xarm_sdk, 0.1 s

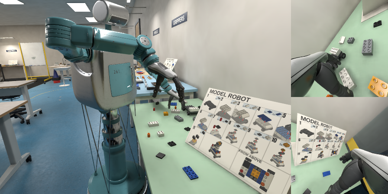R 543 -198 280, 0 0 -100, 100 0 0, 96, tips 15 -12 123, 21 106 124, 4 106 125. L 356 323 43, 0 0 -100, -96 -28 0, 82, tips 15 2 125, 24 -95 125, 7 -95 126. Base. Camera 827 -773 458, -54 80 -27, 83 55 -4
right.set_servo_cartesian([543.4, -197.9, 280.3, 180.0, 0.0, 90.0])
right.set_gripper_position(850)
right.move_thumb(15.0, -12.0, 123.1)
right.move_index(21.2, 105.6, 124.3)
right.move_middle(4.0, 106.3, 125.3)
left.set_servo_cartesian([355.6, 323.2, 43.2, 180.0, 0.0, -73.5])
left.set_gripper_position(725)
left.move_thumb(15.0, 1.9, 124.6)
left.move_index(24.3, -95.0, 125.0)
left.move_middle(6.6, -95.0, 125.7)
base.move(0.0, 0.0, 0.0)

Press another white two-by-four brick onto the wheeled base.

right.set_servo_cartesian([543.4, -197.9, 280.1, 180.0, 0.0, 90.0])
left.set_servo_cartesian([354.4, 323.7, 28.0, 180.2, 0.0, -73.7])
left.set_gripper_position(645)
left.move_thumb(15.0, -2.1, 124.6)
left.move_index(23.7, -88.2, 125.6)
left.move_middle(6.6, -90.8, 125.8)
